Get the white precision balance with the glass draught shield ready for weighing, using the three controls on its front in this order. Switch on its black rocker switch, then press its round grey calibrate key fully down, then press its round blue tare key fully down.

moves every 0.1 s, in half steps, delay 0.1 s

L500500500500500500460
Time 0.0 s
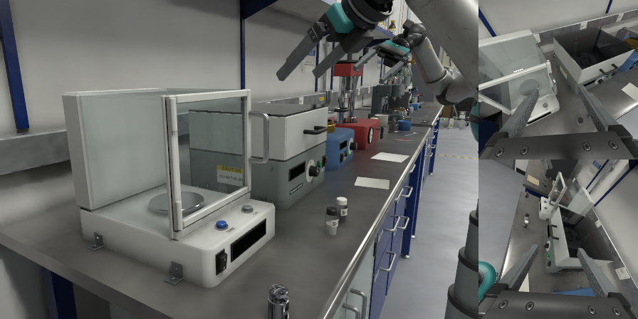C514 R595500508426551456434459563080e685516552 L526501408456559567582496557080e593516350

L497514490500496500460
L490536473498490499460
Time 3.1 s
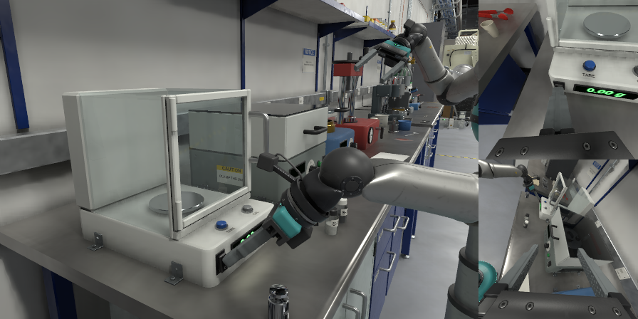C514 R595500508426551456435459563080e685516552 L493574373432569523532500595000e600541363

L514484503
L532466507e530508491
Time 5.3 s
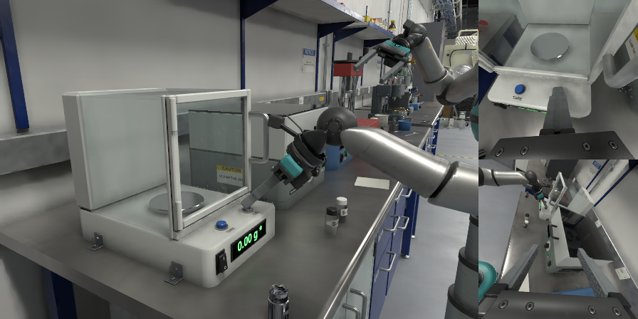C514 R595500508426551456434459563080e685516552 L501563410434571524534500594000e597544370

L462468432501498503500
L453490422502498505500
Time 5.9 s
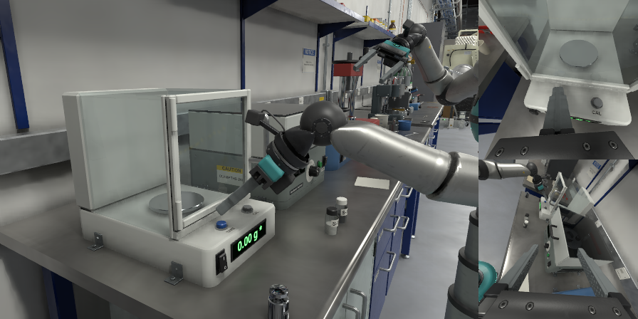C514 R595500508426551456434459563080e685516552 L489562392432569524533500594000e594540367

L501528498
L500518500
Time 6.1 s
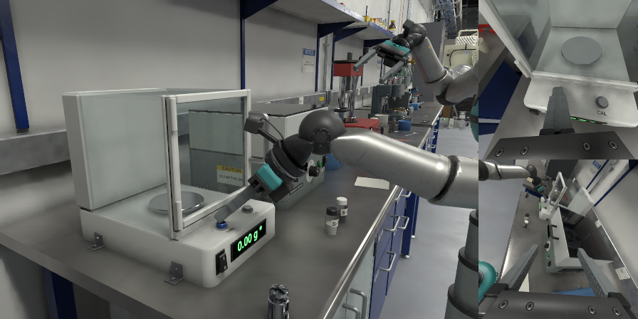C514 R595500508426551456434459563080e685516552 L489564392432569523533500595000e594540367

hold
hold
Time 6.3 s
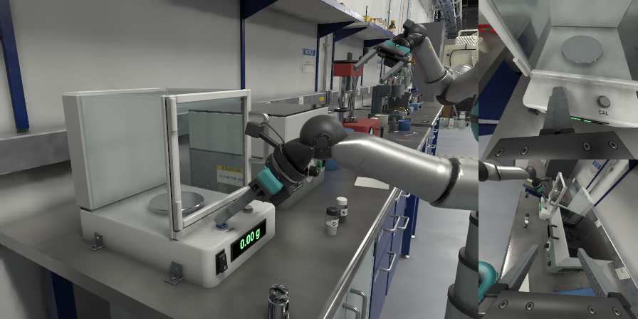C514 R595500508426551456434459563080e685516552 L489565392431568523533501595000e594541368

L504492499
L510466497501500498540
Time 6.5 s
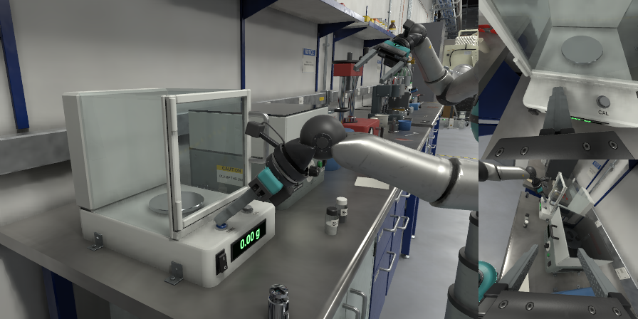C514 R595500508426551456434459563080e685516552 L489565392431568523533501595000e594541367

L526438492501500498540
L544424488500500500540e514488477
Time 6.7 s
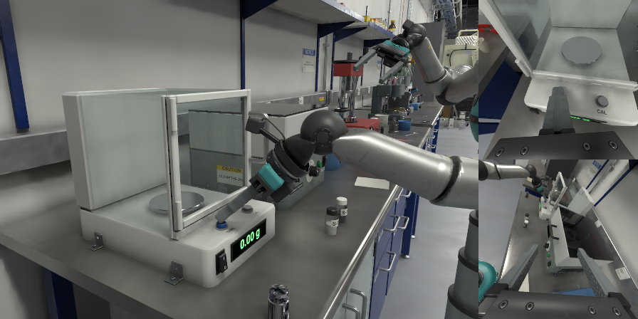C514 R594500508426551456434459563080e685516552 L490560391431569524532500595008e595539365

L560424480500500500540e526494475
L571432478500500500540e532498475
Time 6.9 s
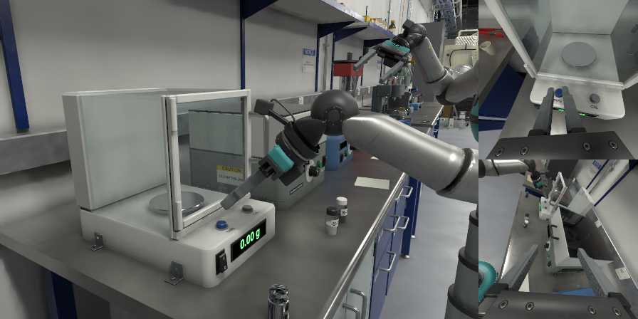C514 R595500508426551456434459563080e685516552 L496551389431569523532500595026e598538362

L574438477500500500540
L573444479501500498540
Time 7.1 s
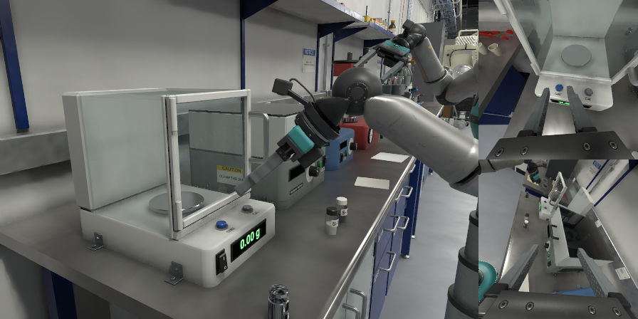C514 R595500508426551456434459563080e685517552 L501546387431569523532500595039e600538361

L559460482501500498532
L543474485
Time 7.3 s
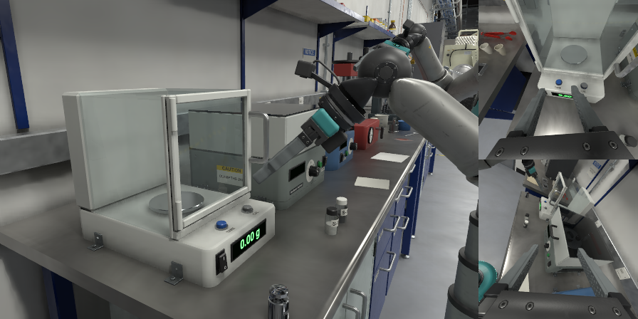C514 R595500508426551456434459563080e685517552 L511538384431569523532500595062e605539358

L524486491
hold
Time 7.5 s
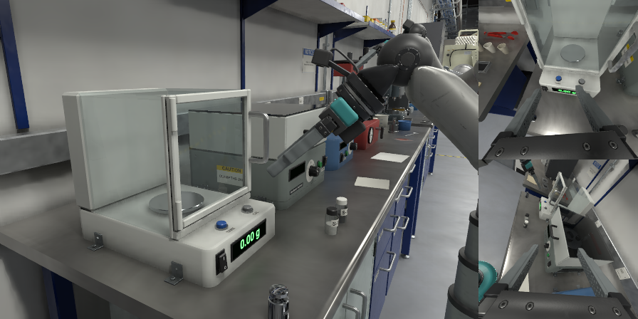C514 R595500508426551456434459563080e685517552 L515536383431569523532500595079e606539358

hold
hold
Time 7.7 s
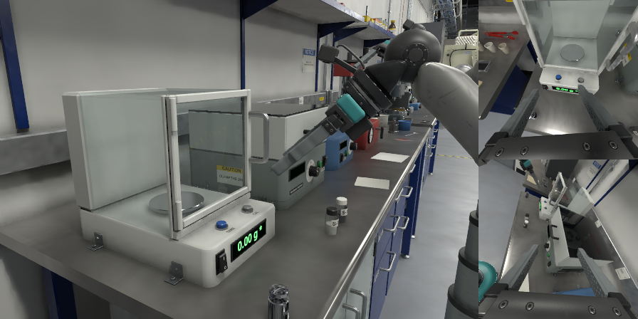C514 R595500508426551456434459563080e685517552 L515536383431569523532500595080e606539358

hold
hold
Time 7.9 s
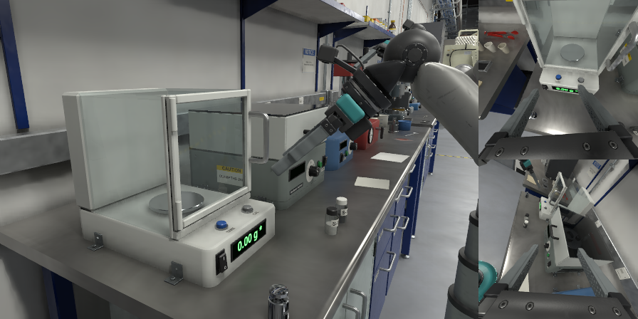C514 R595500508426551456434459563080e685517552 L515536383431569523532500595080e606539358

hold
hold
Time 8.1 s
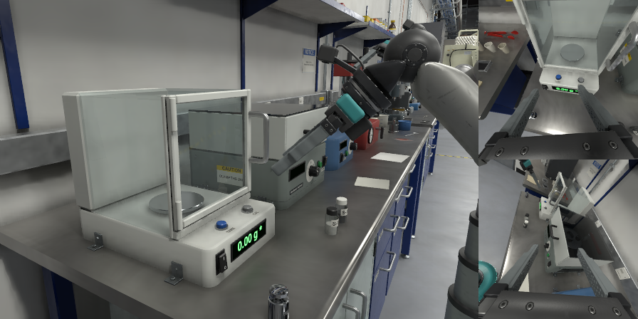C514 R595500508426551456434459563080e685517552 L515536383431569523532500595080e606539358

hold
hold
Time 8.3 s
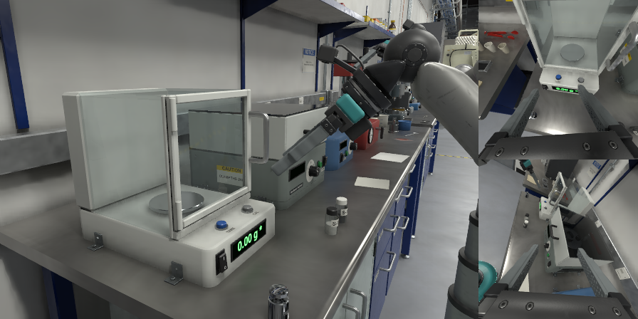C514 R595500508426551456434459563080e685517552 L515536383431569523532500595080e606539358

hold
hold
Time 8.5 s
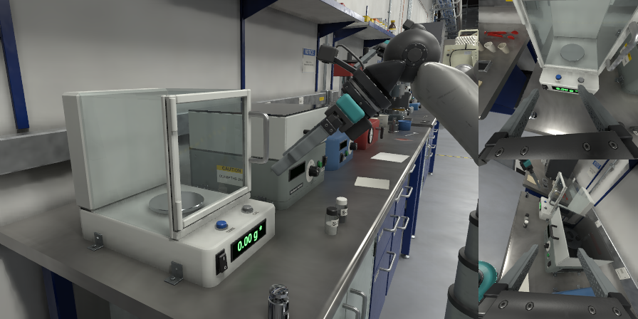C514 R595500508426551456434459563080e685517552 L515536383431569523532500595080e606539358

done
